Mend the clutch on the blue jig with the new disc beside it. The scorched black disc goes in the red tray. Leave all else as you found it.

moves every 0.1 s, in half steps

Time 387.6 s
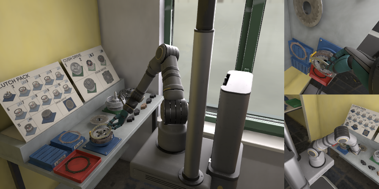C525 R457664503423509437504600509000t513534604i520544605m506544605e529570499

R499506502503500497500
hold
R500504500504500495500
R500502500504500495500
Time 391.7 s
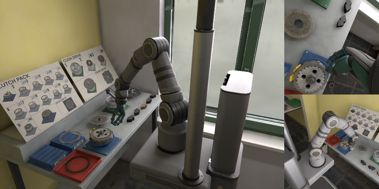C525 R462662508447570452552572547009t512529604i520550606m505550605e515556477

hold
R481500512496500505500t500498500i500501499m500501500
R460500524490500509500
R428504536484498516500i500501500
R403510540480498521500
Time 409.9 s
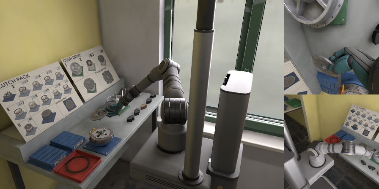C525 R444667547404503473503600501000t513535603i520547604m505547603e533591513

R504460463499478502500
R506452451499470502500
R506452441499464502500
R505458436499460502500
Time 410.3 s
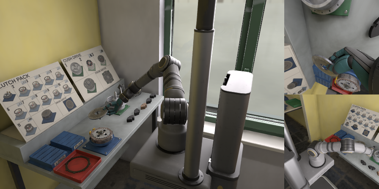C525 R445659538410502457502600502000t513535603i520547605m505547603e533586511

R507470432500458500500e496484492
R507480431501456498500e493490495
R508486429501454498500
R508488429501454498500
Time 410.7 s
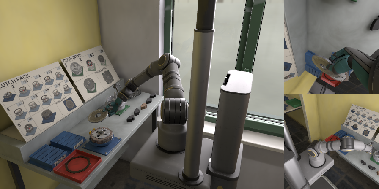C525 R447656526423503436502600503000t513535603i520547605m505547603e532584510

R508488429501454498500
R506488428503454499500
R506488428503456499500
R505490432504458499500
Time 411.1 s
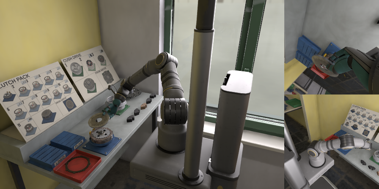C525 R449654513442505419502600505000t513535603i520547605m505547603e529582509

R503494437507464498500
R502496446510470497500
R499500453513476498500
R501502462515482499500t501517492i498491496m500494498
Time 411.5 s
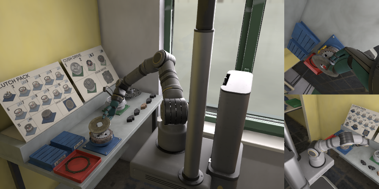C525 R449654504456511411502599511000t513535603i520547605m505547603e526579506

R498506474511488498500
R499508485507492498500
R500508494
hold
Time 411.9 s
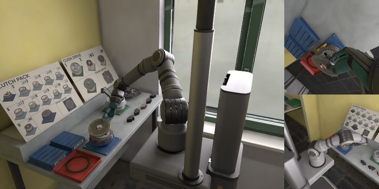C525 R450656501461515409502599516000t513535603i519547604m505547604e525577505

hold
R500500500
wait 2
R497502501500498500500
R497506501498496499500
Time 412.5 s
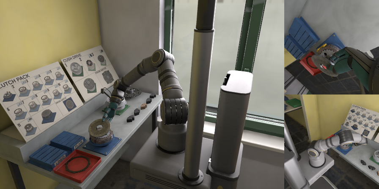C525 R450656501461515409502599516000t513535603i519547604m505547604e525577505

R499508502498494499500
R499508502
R499510502
R500510500
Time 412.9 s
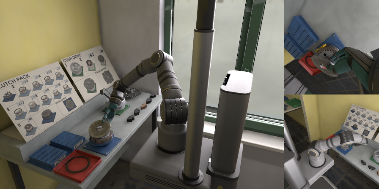C525 R449658502463515408502599515000t513535603i519547604m505547604e523579506

R499510502
R501508503
R501508503
R501508503
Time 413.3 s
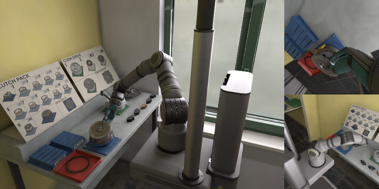C525 R450659502463515408502599515000t513535603i519547604m505547604e523580507

R499508502
R499506502
R500504500502500501500
R500504500503500499500
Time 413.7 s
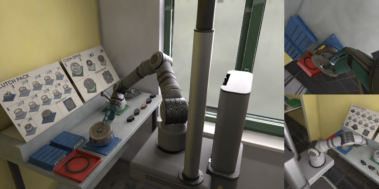C525 R450660502463515408502599515000t513535603i519547604m505547604e523581507

R502504501507500498500
R501502503510500495500
R499500502510500497500
hold
